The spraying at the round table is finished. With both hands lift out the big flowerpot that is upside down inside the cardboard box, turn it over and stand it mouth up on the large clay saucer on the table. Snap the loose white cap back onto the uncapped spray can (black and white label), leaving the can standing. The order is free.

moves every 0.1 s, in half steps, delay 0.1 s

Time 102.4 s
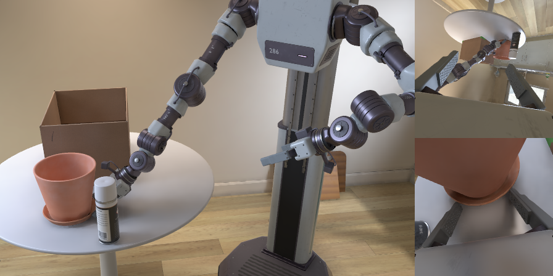C525 R406729580428567482475500597103e487633625 L550651532433555551438496422104e651602528

R538476520
R552464518
R558448516
R561432513
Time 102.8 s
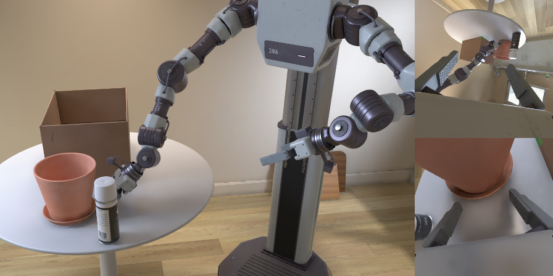C525 R411725582427566482476500597103e471624634 L550650533433555551438496422104e651602528

R557420509500498497500
R548412498503494495500
R538406486505490493500
R528402471506484492500
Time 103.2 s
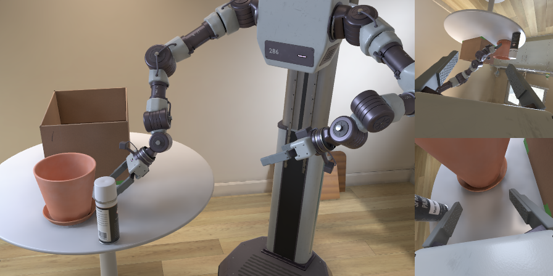C525 R422709583428567481474500597103e460613644 L550650532433555551438496422104e651602528

R519400460507480489500
R512398456508480488500
R511396451510480487500
R511400451510478487500e486444478
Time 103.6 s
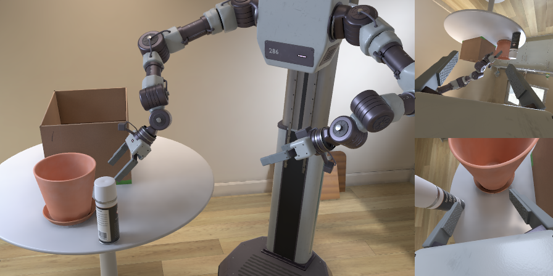C525 R426690576436572476463498593103e455603647 L550650532433555551438496422104e651602528

R511406448510476487500e488440471
R514424446511474485500
R515444440510474484500
R512470434511472482500
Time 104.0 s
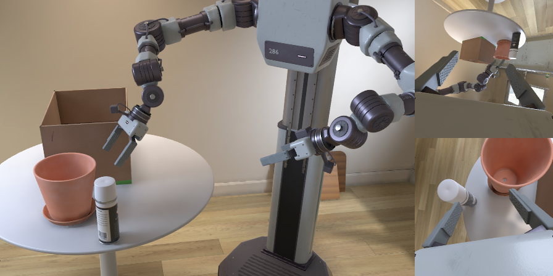C525 R427672565447580471448497585103e452592643 L550651532433555551438496422104e651602528

R513486432511470482500
R511496436511470482500
R512498446508474485500
R509500461505482490500
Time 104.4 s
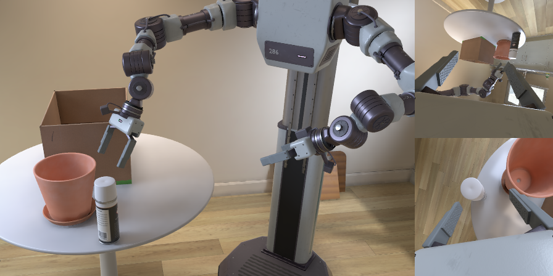C525 R430668551463588469432497573103e454587633 L550651532433555550438496422104e651602528

R506498476503488495500
hold
R502496499
hold
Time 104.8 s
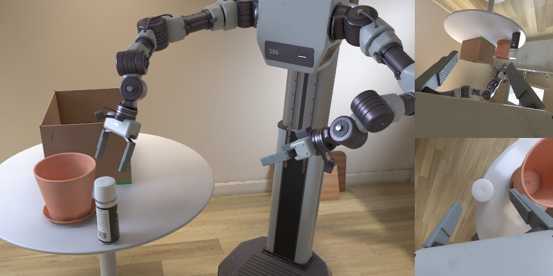C525 R431668545471590468425499566103e457586627 L550651532433555551438496422104e651602528

R501500502499500498500
hold
R501498504
R500502503
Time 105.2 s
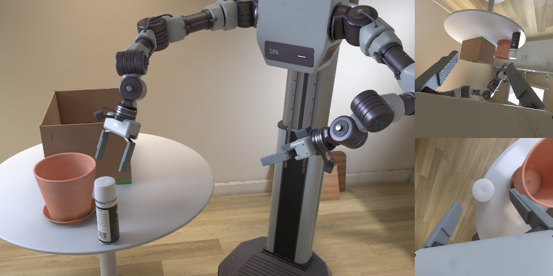C525 R431668545472590468425500566103e457586627 L550651532433555551438496422104e651602528

R497512500
R495532494500500500494
R490550488
R486562483502498499488
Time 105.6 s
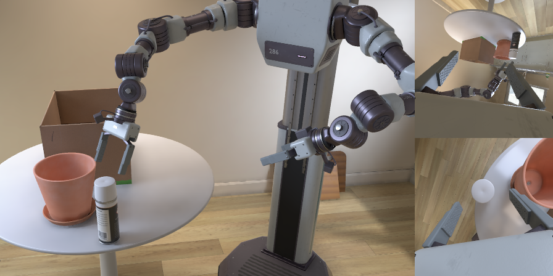C525 R430671544472590468425500566103e458588625 L550650532433555551438496422104e651602528

R483564480
R484558482500500500496
R488548486498500501500
R492532491
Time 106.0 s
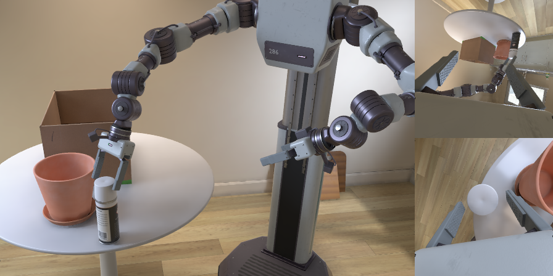C525 R427684540473591469424500565087e465595617 L550651532433555551438496422104e651602528

R495518497
R498508501
hold
R502500506500500500503
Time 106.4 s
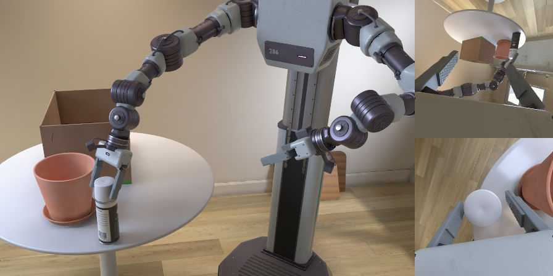C525 R425689538472591468424500565087e470598612 L550650532433555551438496422104e651602528

R502498506500500500503
R502498506500500500503
R502496506500500500495
hold
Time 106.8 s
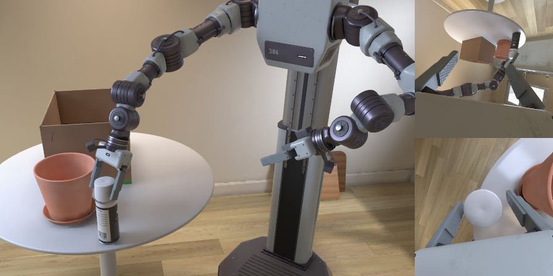C525 R425689538473591468424500565090e470598612 L550651532433555551438496422104e651602528

hold
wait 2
R504498505
R505498506
hold
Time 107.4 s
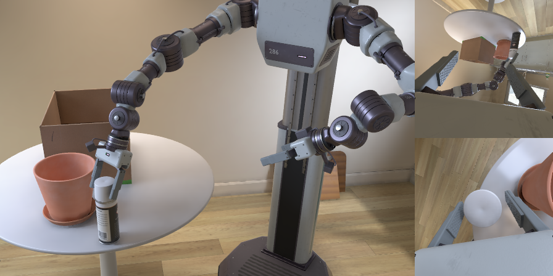C525 R425689538473591468424500565085e470598612 L550650532433555551438496422104e651602528

hold
hold
R504498505500500500465
hold
hold
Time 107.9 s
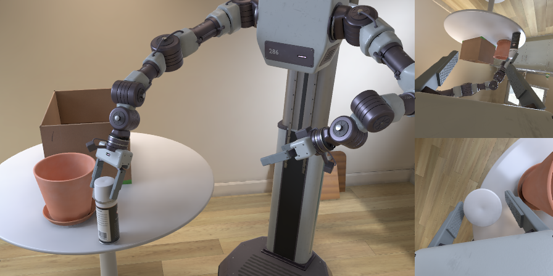C525 R425689538472591468424500565083e470598612 L550650532433555551438496422104e651602528

hold
hold
hold
hold
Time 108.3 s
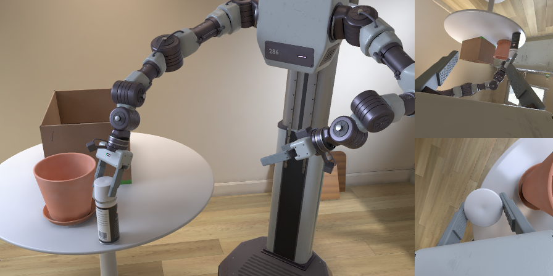C525 R425690538472591468424500565064e470598612 L550651532433555551438496422104e651602528

hold
hold
hold
R503490510
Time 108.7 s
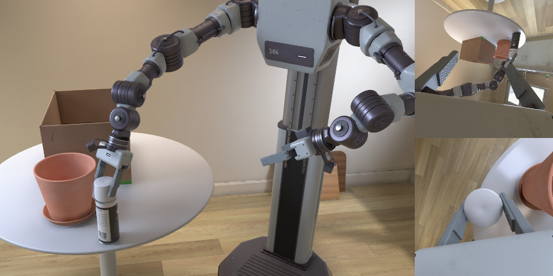C525 R425690538472591468424500565063e470598612 L550651532433555551438496422104e651602528

R506482513
R509470523
R519464534
R525464555
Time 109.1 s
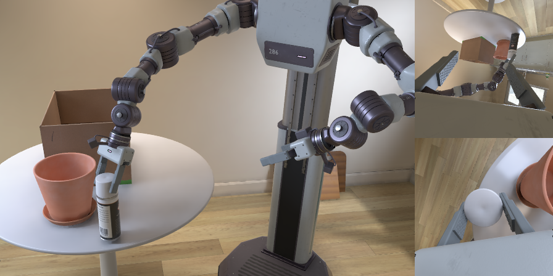C525 R426687541472591469424499565063e466597616 L550651532433555551438496422104e651602528

R533472567499502498500
R538486578
R540496581499502498500
R538500578500502500500
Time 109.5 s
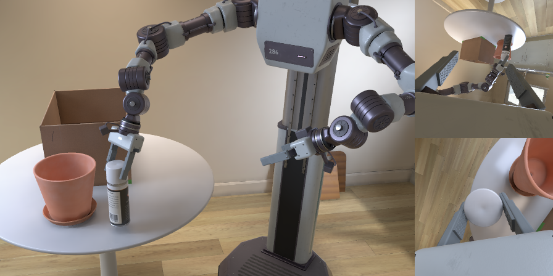C525 R433683554472591468425500566063e456594632 L550650532433555551438496422104e651602528

R535504572
R528512558
R522520542
R514524525
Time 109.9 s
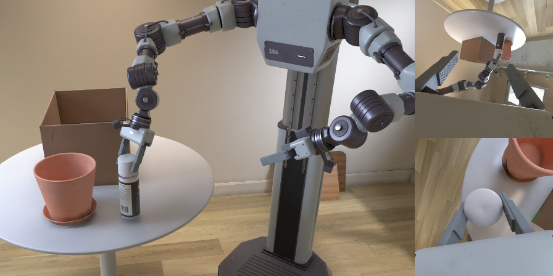C525 R439685567471591469425500567063e452595646 L550650532433555551438496422104e651602528

R507522515
R504514507
R503506503
hold
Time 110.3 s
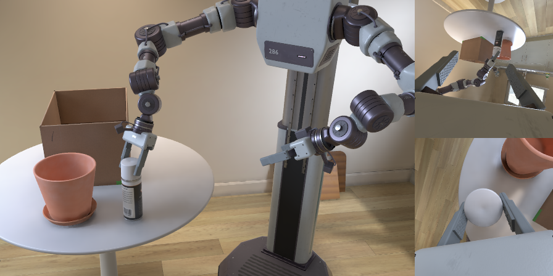C525 R440689569472591469425500567063e452598648 L550651532434555551438496422104e651602528

hold
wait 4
R500496500
hold
R502496499
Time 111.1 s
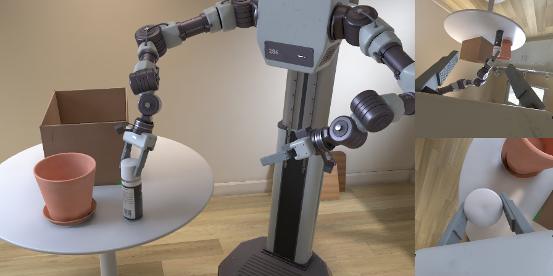C525 R440690569472591469425500567063e453598648 L550650532433555551438496422104e651602528

hold
hold
hold
R501498502499500498526
hold
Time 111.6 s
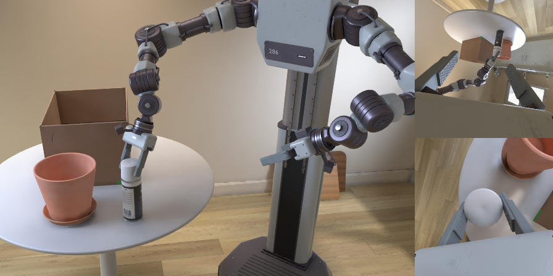C525 R440690569472591469425499567063e453598647 L550651532433555551438496422104e651602528

hold
hold
hold
hold
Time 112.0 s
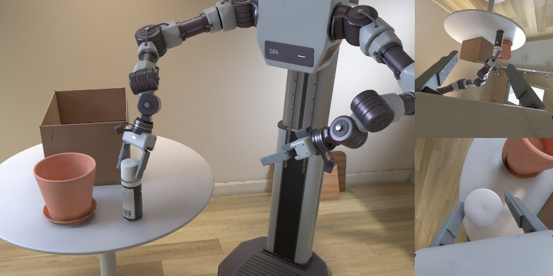C525 R440689569472591469425500567087e453598648 L550650532433555551438496422104e651602528

hold
hold
R504492505
R506482508
R509466511e494480502
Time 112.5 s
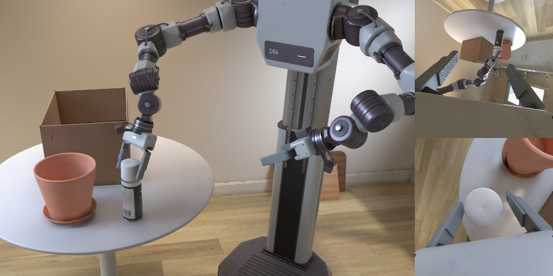C525 R440689569472591469425500567089e453598648 L550651532433555551438496422104e651602528

R512454514e491472505
R516440518
R521432524
R526426528
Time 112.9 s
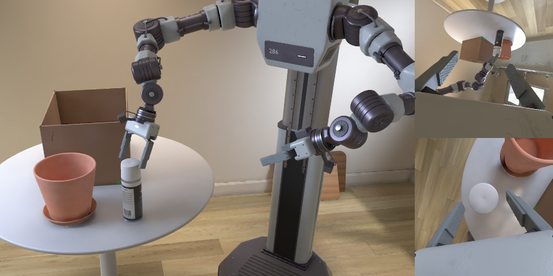C525 R443679572472591468425500567089e451593650 L550651532433555551438496422104e651602528

R531430534
R541434542
R546438548
R546446548e495458510
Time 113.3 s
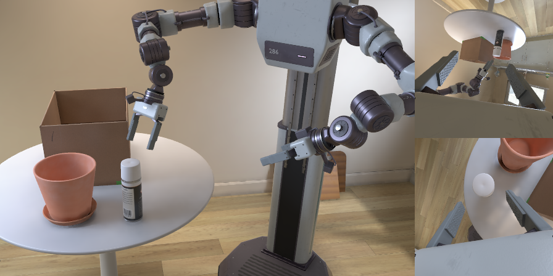C525 R449666579472591468425500567089e449586655 L550651532433555551438496422104e651602528

R541458542e497450500
R530470529e497458497
R520482520e499470496
R509490511e499486496
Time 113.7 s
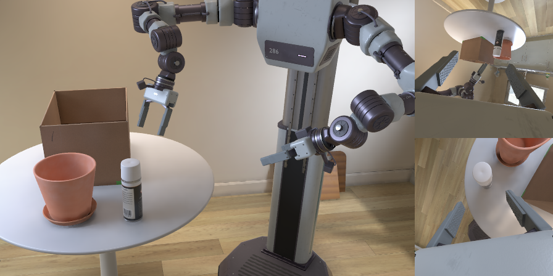C525 R456658586472591468425500567089e447578658 L550650532433555551438496422104e651602528

Le495500497
hold
hold
hold
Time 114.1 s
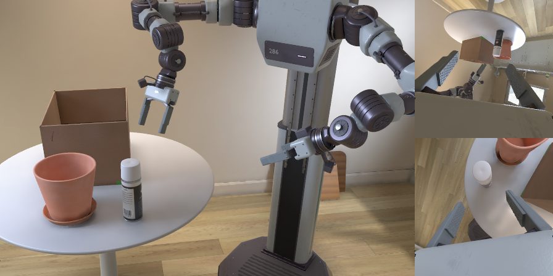C525 R457657587472591468425500567089e447575658 L550650532433555551438496422104e651602528

hold
hold
R504498502
hold
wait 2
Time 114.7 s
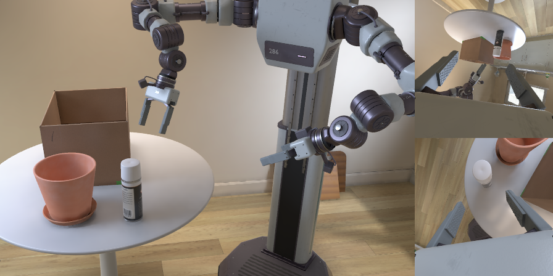C525 R457657587472591469425500567089e447575658 L550650532433555551438496422104e651602528

hold
hold
hold
hold
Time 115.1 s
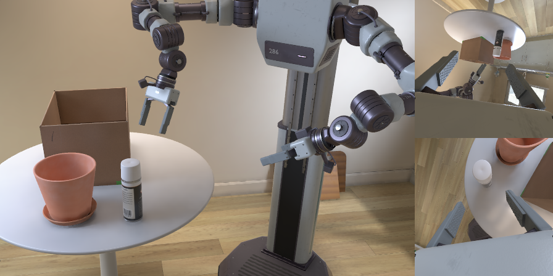C525 R457657587472591469425500567089e447575658 L550650532433555551438496422104e651602528

hold
hold
hold
hold
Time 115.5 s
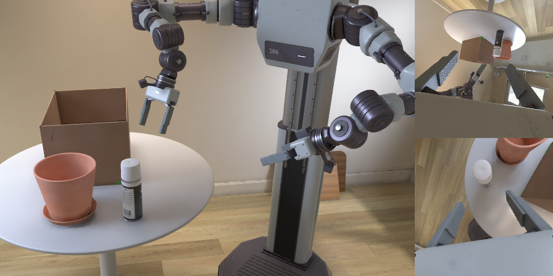C525 R457657587472591469425500567089e447575658 L550650532433555551438496422104e651602528

done
